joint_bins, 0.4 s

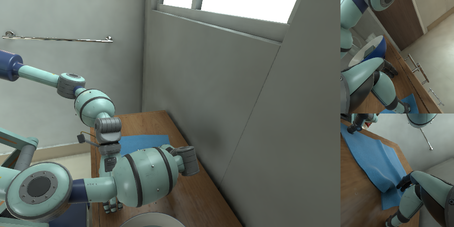R joints 72 28 -63 39 113 -82 -112, 684 -222 23, 29 21 -93, -32 94 11, 80, tips 15 -1 124, 21 94 125, 4 94 125, -13 94 122. L joints 74 -12 -84 63 86 -54 -24, 469 -277 17, 0 -4 -100, 5 100 -4, 79, tips 19 0 123, 21 -94 125, 4 -94 125, -13 -95 122. Torso joints 319. Camera 473 -627 548, 37 76 -53, 92 -37 11

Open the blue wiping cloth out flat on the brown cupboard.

129 125 131 116 129 126 119 212 128 128 128 128 128 128 128 128 128 128 128 128 128 122 129 120 130 126 123 205 127 127 128 128 128 128 128 128 128 128 128 128 128
